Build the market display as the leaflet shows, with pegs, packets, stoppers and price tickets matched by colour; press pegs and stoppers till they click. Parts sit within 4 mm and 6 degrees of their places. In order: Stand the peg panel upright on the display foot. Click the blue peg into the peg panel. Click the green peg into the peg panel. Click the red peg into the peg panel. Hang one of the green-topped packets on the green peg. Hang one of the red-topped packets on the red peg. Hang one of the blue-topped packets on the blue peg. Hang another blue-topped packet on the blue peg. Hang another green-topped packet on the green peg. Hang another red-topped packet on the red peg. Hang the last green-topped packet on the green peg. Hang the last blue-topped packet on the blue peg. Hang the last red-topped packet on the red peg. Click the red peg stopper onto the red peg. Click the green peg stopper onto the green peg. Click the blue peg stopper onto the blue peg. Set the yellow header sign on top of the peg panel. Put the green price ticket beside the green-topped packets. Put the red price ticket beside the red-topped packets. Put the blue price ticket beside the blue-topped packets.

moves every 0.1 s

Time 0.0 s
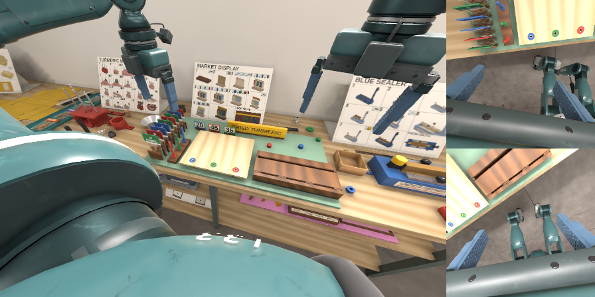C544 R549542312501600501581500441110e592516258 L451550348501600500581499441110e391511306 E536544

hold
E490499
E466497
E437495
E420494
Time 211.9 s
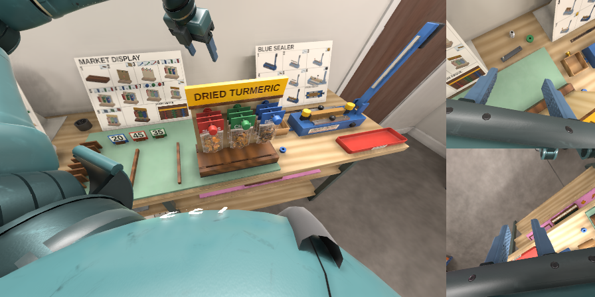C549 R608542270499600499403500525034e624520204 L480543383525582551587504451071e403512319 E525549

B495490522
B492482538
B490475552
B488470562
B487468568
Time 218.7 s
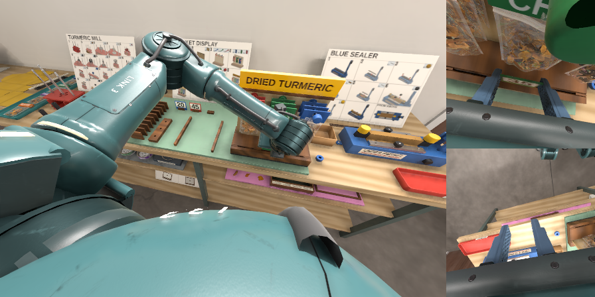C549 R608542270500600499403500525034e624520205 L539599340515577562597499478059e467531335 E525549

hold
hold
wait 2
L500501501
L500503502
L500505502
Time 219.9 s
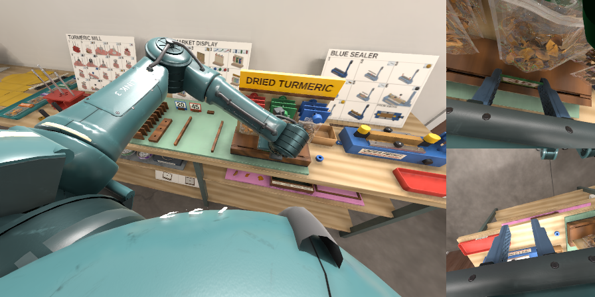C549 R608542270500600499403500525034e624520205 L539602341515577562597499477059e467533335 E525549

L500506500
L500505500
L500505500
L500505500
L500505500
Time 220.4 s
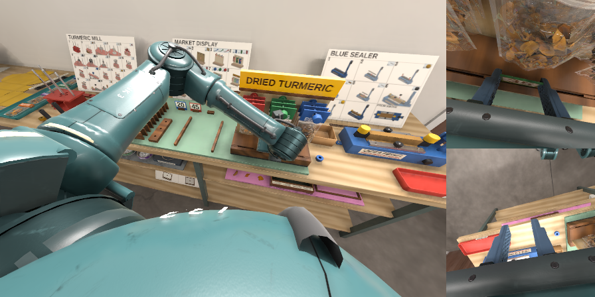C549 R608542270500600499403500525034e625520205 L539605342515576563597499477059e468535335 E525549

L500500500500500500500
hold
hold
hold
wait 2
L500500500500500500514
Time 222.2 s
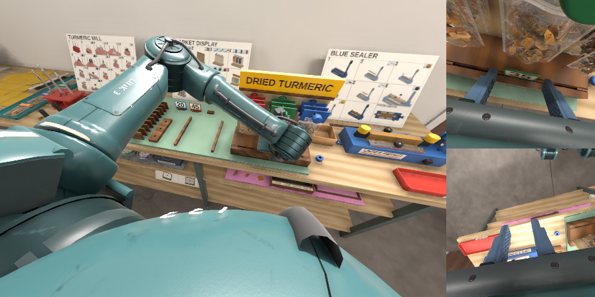C549 R608542270499600499403500525034e624520205 L537599337516577562597499477072e467533335 E525549

L458495496500502499500e463490507
L445500503e448492508
L443504508500502500500e444496504
L444506514e438499500
L445506520501501500500e436500494
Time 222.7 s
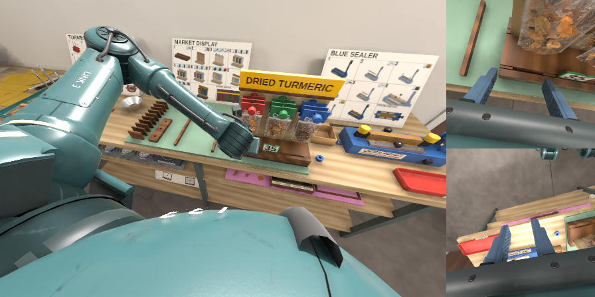C549 R608542270499600499403500525034e624520205 L511600340518576562597498474072e440530337 E525549

L449505527501500500500e435499489
L453504534e441501483
L458503540500498501500e446506481
L463502545e454511480
L468502549500498501500e465507483
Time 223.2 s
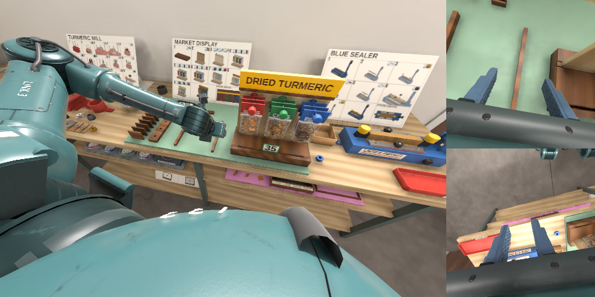C549 R608542270499600499403500525034e624520205 L487602359517576563597499475072e409532328 E525549

L471501551500498501500e477502487
L474500553e488499492
L475499554500498500500
L475498553
L475499552e498506499
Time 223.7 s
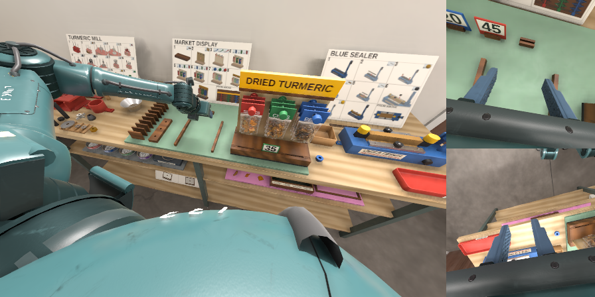C549 R608542270500600499403500525034e624520205 L471602391515576563598499478072e402533324 E525549

L474500552500500500500e502507502
L473502551e504504503
L477502541e507502505
L484503528e507500504
L492501515e505500503
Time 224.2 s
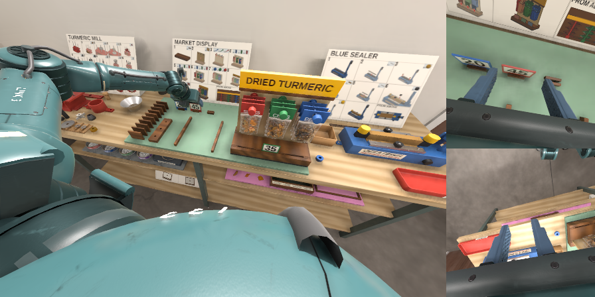C549 R608542270500600499403500525034e624520205 L459603411515576563597499478072e404534326 E525549

hold
hold
hold
hold
hold
L501509505
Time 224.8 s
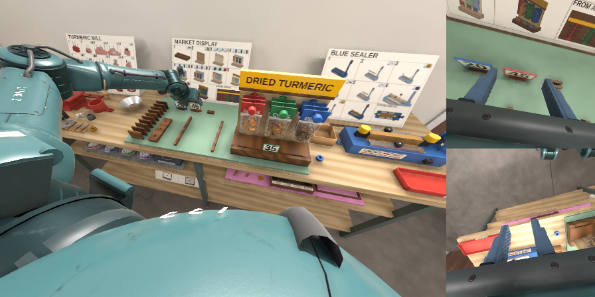C549 R608542270500600499403500525034e624520205 L459603413515576563598499478072e405534326 E525549

L502518510
L502519511
L502513509
L501507506500499500500
L501503503500499500479
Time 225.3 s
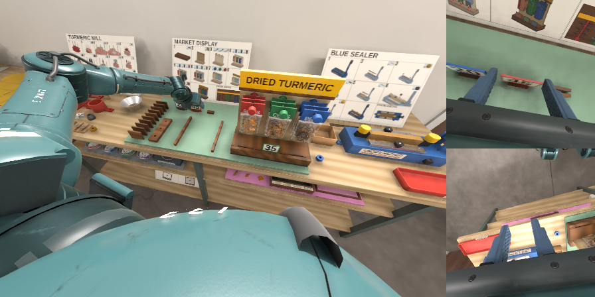C549 R608542270500600499403500525034e624520205 L460610417515576563598499478072e410538330 E525549

L500502501500500500500
hold
hold
L500490500
L501481496
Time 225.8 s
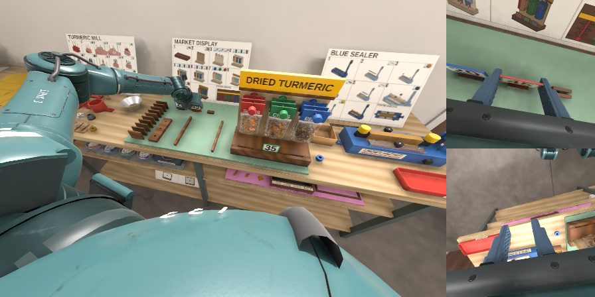C549 R608542270499600499403500525034e624520205 L459609417514576563598499478059e410537329 E525549

L510479479
L519483460
L523487450e486491491
L523490447
L523492447
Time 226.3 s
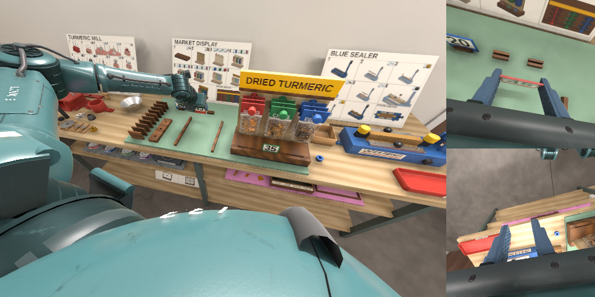C549 R608542270499600499403500525034e624520205 L469601397515576563598499478059e402533325 E525549

L522493447
L522494447500501501500
L522495446e503496502
L522495445499501500500e508495505
L523494445499501500500e515495509
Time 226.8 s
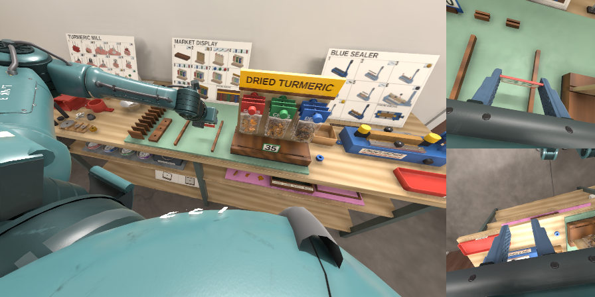C549 R608542270499600499403500525034e624520205 L479597371515576563597500477059e402532325 E525549

L526495447500502500500e523496513
L531498451e535497519
L538501459e549498523
L545502469e558499523
L549506484e562504517
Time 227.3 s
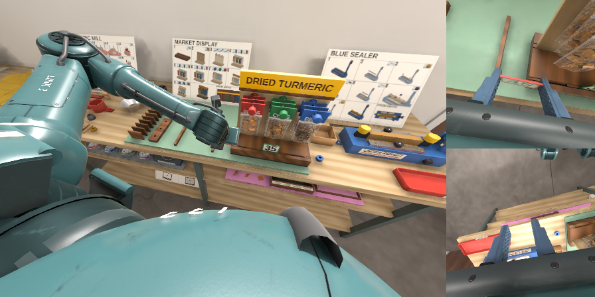C549 R608542270500600499403500525034e624520205 L499596345516576563597500476059e424531335 E525549

L549507497499499500500e556505511
L539507504e542505505
L526505506500499499500
L512503504
hold
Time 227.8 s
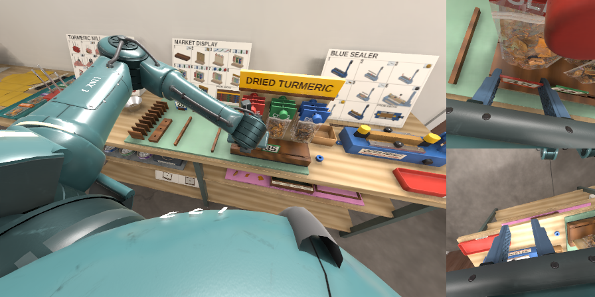C549 R608542270500600499403500525034e624520205 L516599345515576563597499478059e444533338 E525549

hold
hold
L500500501
L500501502
L500503503
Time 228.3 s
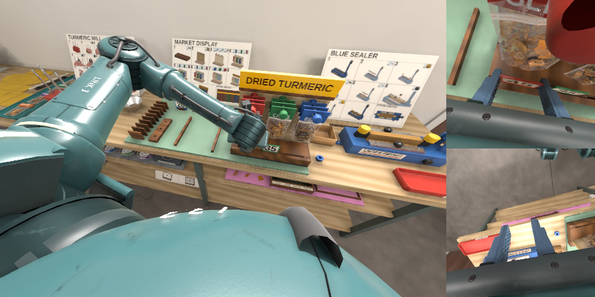C549 R608542270499600499403500525034e624520205 L517600346515576563597499477059e443533338 E525549

L499505503
L499505502
L500505501
L500505501
L500505500
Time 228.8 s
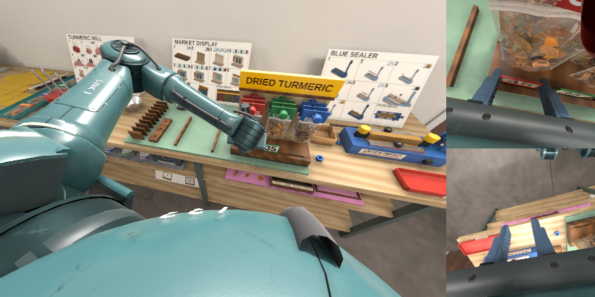C549 R608542270499600499403500525034e624520205 L516602347515576563597499477059e443535338 E525549

L500505500
L501505500
L500505500
L500505500
L500505500
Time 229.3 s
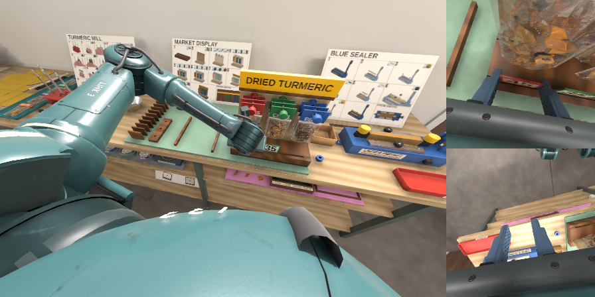C549 R608542270500600499403500525034e624520205 L517605347515576563597499477059e444537338 E525549

L500505500
L500505500
L500500500
hold
hold
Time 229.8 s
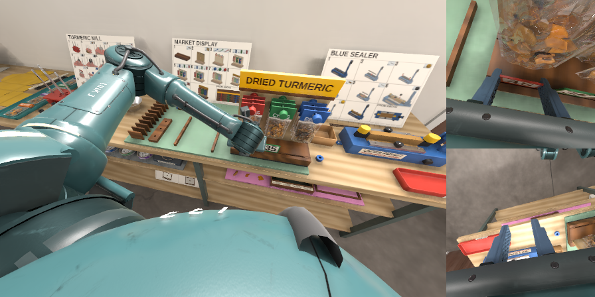C549 R608542270499600499403500525034e624520205 L517605347515576563597499477059e444537338 E525549

hold
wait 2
L500500500500500500514
L500500500500500500513
hold
hold
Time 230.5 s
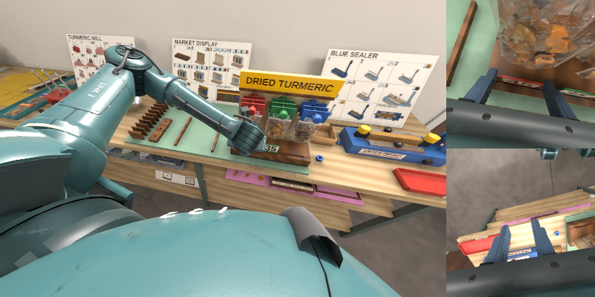C549 R608542270500600499403500525034e624520205 L517605347515576563597499477072e444537338 E525549

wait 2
L500499499
L499495496
L498491493
L498487490
L494486489
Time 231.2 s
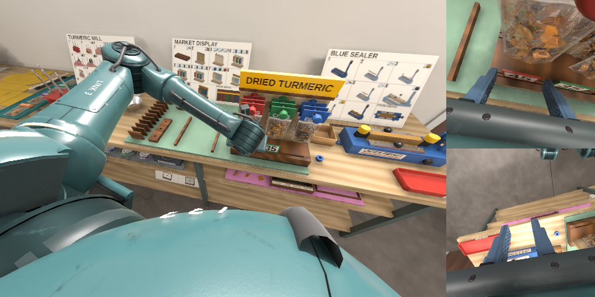C549 R608542270499600499403500525034e624520205 L516601343515576563597499477072e443536338 E525549

L476488492
L455491498e455491494
L447495507500501500500e442492488
L448497516e435495482
L452500526500500501500
